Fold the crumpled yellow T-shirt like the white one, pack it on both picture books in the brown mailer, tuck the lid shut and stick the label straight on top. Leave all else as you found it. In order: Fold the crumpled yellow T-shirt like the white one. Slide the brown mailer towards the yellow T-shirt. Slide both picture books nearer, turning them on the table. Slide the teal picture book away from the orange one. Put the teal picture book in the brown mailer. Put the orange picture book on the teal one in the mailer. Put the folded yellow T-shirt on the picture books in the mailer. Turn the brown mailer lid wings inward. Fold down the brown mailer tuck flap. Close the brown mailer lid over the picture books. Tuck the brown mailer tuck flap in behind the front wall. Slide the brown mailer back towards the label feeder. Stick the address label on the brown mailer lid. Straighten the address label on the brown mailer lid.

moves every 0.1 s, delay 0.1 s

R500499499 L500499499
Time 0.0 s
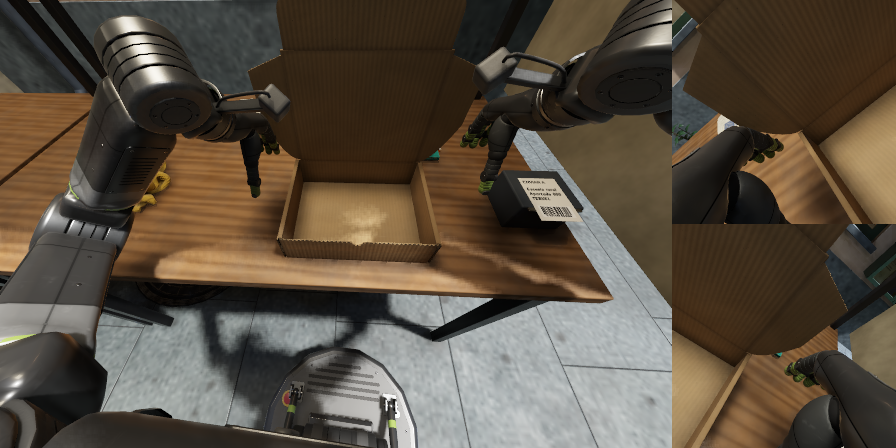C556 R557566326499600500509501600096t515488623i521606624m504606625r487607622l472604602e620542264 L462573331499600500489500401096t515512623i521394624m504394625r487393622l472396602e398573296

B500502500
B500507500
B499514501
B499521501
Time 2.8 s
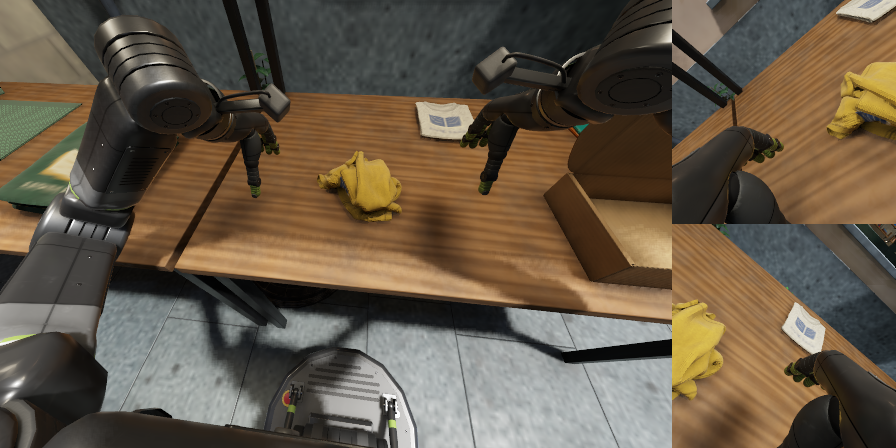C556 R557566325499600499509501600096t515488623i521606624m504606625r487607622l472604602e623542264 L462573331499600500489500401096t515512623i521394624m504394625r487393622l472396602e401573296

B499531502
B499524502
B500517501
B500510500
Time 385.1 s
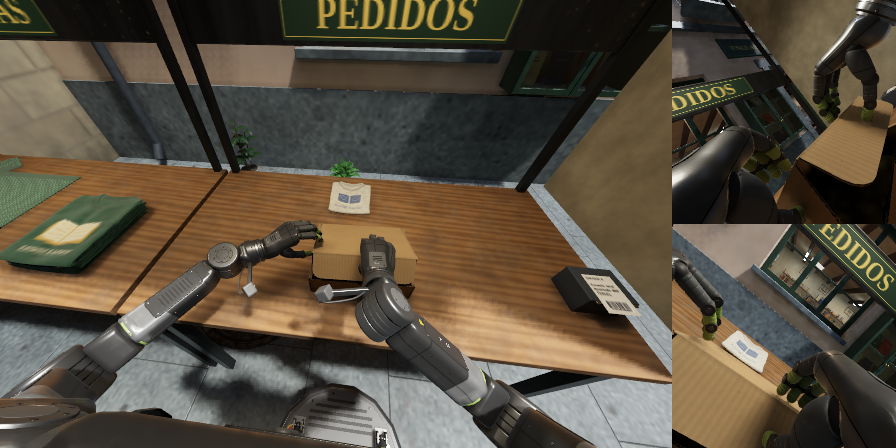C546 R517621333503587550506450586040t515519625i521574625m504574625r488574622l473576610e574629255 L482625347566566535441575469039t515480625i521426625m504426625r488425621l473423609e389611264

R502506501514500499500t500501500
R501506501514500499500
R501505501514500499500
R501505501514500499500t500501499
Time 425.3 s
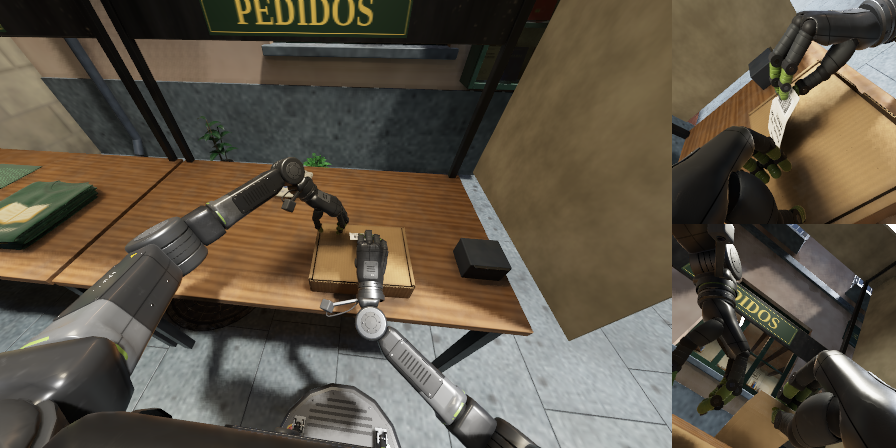C546 R517622351504535594501406535000t515542623i520553625m504553625r488546620l473550609e570634241 L493631368501600500400501505039t515480625i521426626m504426625r488425621l473423609e421584312

hold
hold
R500502500 L502499499
R499505500 L503499498
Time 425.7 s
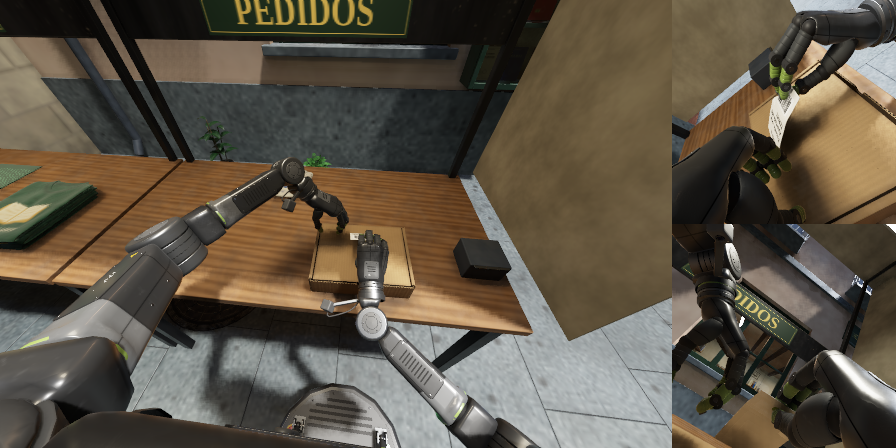C546 R517622351504535594501406535000t515542623i520553625m504553625r488546620l473550609e570634241 L493630368501600500400501505039t515480625i521426626m504426625r488425621l473423609e421584312

R499509501500501500500 L506500498500502499500
R499512501500501499500 L507500497
R500512500 L509500497500502499500
R500510499499501499500 L510500498
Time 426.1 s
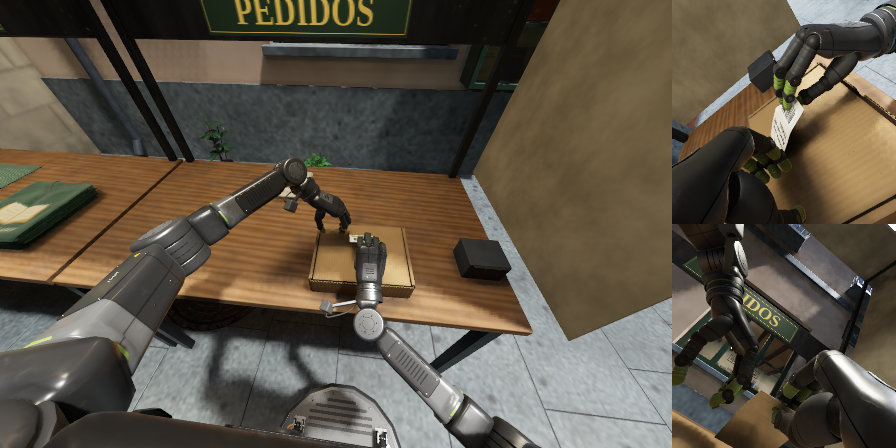C546 R517626351505535594501406535000t515542623i520553625m504553625r488546620l473550609e569634241 L495631368502600500400502506039t515480625i521426626m504426625r488425621l473423609e422584312

R500508498498500500500 L512501498500501499500
R500507497496500500500 L513501498
R501506496496500500500 L514501498
R500504495496500500500 L515500497
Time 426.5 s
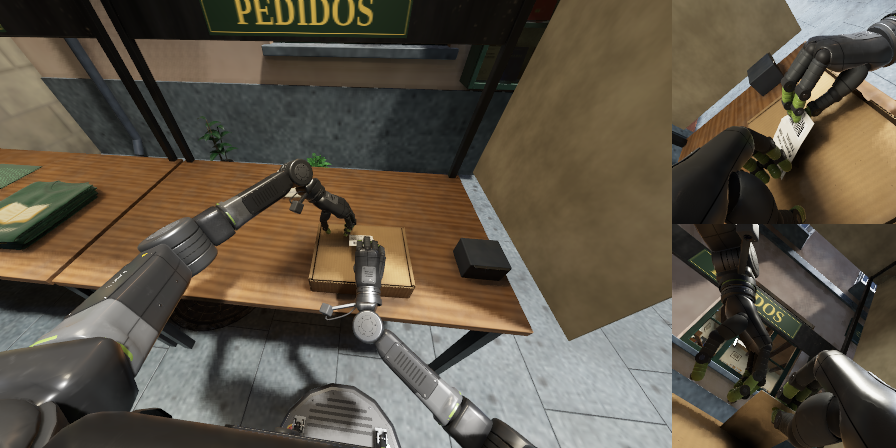C546 R516629351505538592501407538000t515542623i520553625m504553625r488546620l473550609e569634241 L499632367503600500400503507039t515480625i521426626m504426625r488425621l473423609e425585313

R500504494496500501500 L515500497
R500504494496500501500 L514501497
R500504495496500500500 L514501497e509497503
R500504496496500500500 L514501497
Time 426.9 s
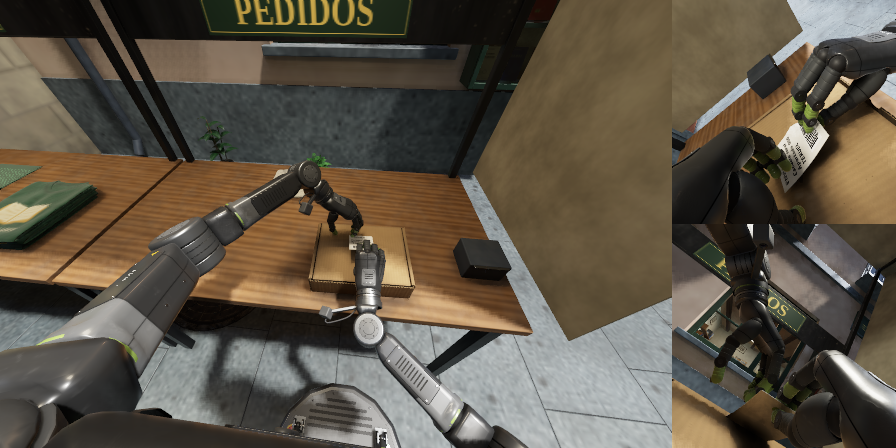C546 R516632349505543590501410543000t515542623i520553625m504553625r488546620l473550609e568634238 L505632366503600500400503507039t515480625i521426626m504426625r488425621l473423609e429585314

R500504497496500500500 L514501498
R500504497496500501500 L514502498
R500504497496500500500 L514502498
R500504497496500500500 L515502497
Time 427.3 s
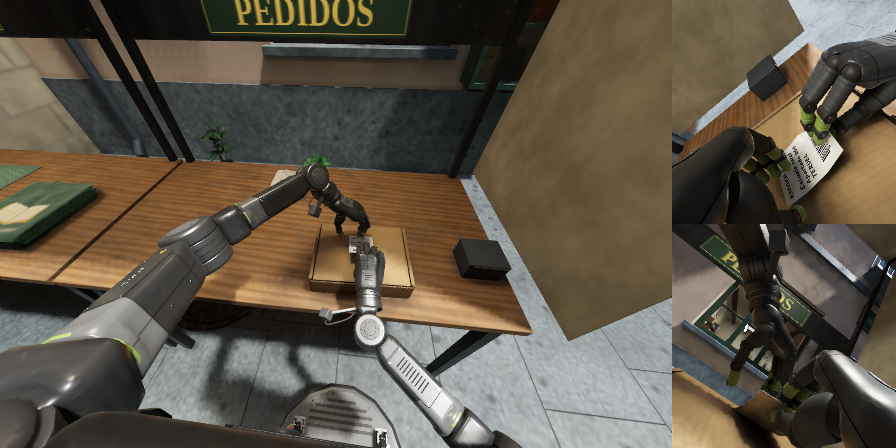C546 R516634348505547588502412547000t515542623i520553625m504553625r488546620l473550609e568635237 L510634366503600500400503507039t515480625i521426626m504426625r488425621l473423609e432585314

R500503497496500500500 L514502497
R500502498496500501500 L512503497
R499501499496500501500 L511504497
R499501499496500500500 L509505497
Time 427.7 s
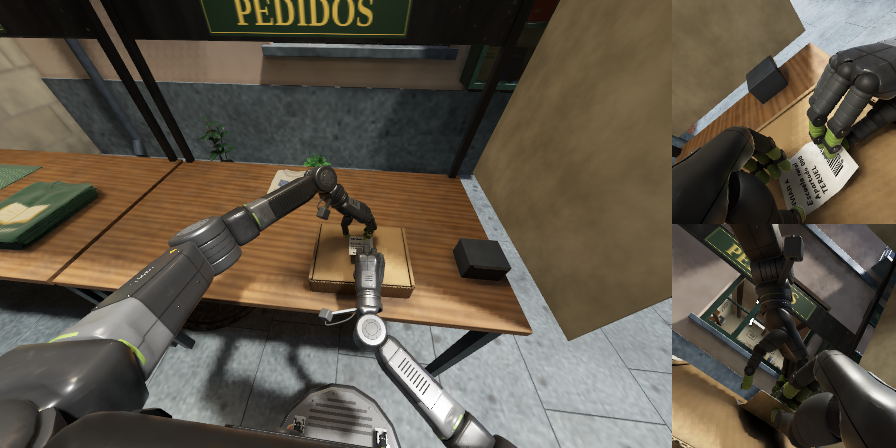C546 R516636348504552585502415552000t515542623i520553625m504553625r488546620l473550609e567635235 L515635365503600500400503507039t515480625i521426626m504426625r488425621l473423609e436585315

L507507498
L505509498
L504511498
L502510498
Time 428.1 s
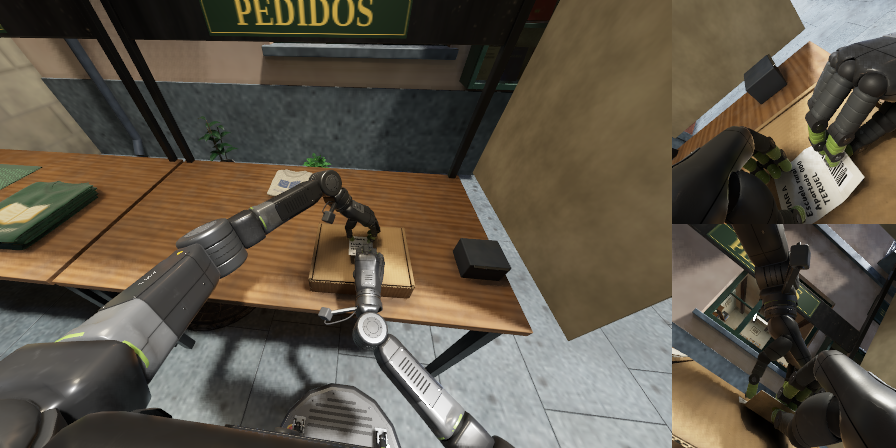C546 R516636348504555584502416555000t515542623i520553625m504553625r488547620l473550609e566635235 L518638365503600500400503507039t515480625i521426626m504426625r488425621l473423609e439587314

L501509499
L500507499
L500507499
hold
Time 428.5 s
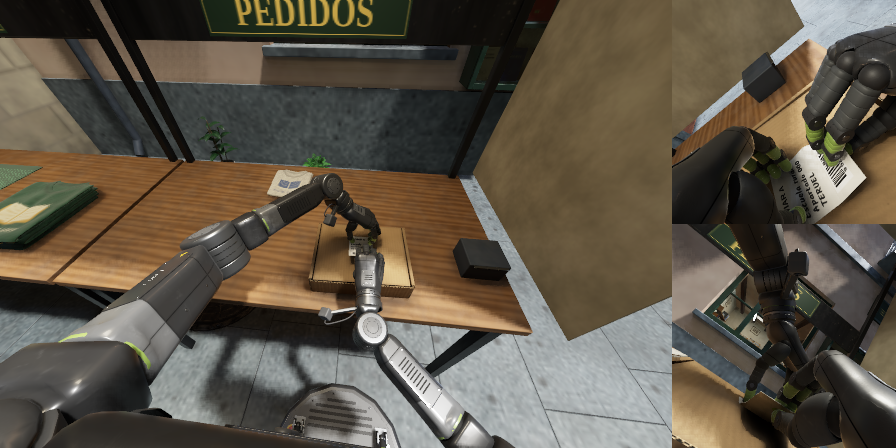C546 R516636348505555584502416555000t515542623i520553625m504553625r488547620l473550609e566635235 L518640365503600500400503507040t516481624i521426626m504426625r488425621l473423609e441588314

Lt499499500
hold
hold
R500498500t501507498i500495498m500497499 Lt498499500
R500497499t499500500i500499500m500499500
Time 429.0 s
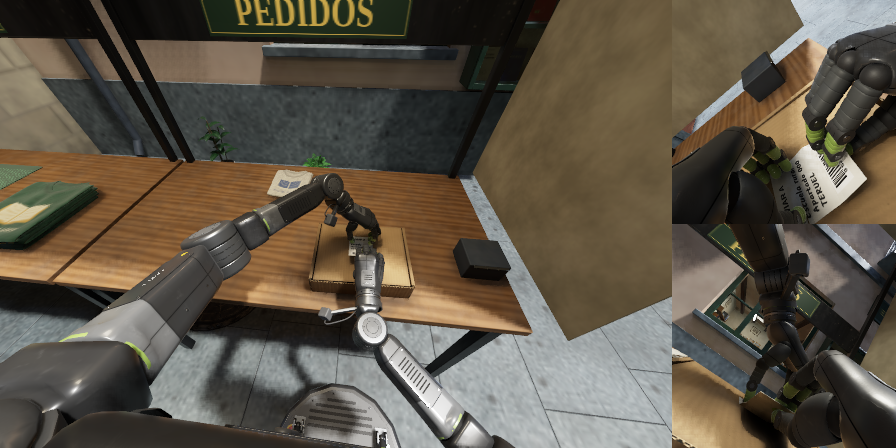C546 R516636348504555584502416555000t515542623i520553625m504553625r488547620l473550609e566635235 L518640365502600500400502507040t516481624i521426626m504426625r488425621l473423609e441587315

Rt500499500i500501500m500501500r500501500l500501500
R500497498t500498500i500502500m500502500r500502500l500502500
R499497495t500498500i500503500m500503500r500503500l500503500
R499496489t500498499i500503500m500504500r500504500l500504500 Lt498498500
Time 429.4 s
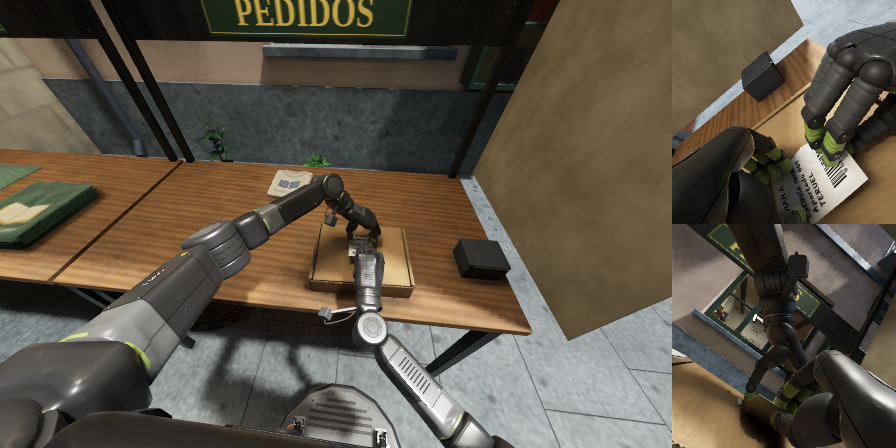C546 R516636348504555584502416555000t515540624i520554625m504554625r488547620l473551609e566635235 L518640365502600500400502507040t516481624i521426626m504426625r488425621l473423609e441587315

R498497481t500492499i500509500m500509500r500514501l499512500 Lt497498500
R498497476t499490499i500509500m500509500r500512501l500512500
R498497472t499490499 Lt496502501
R499498471t499495500i501503500r500507501l500506500 Lt496503501
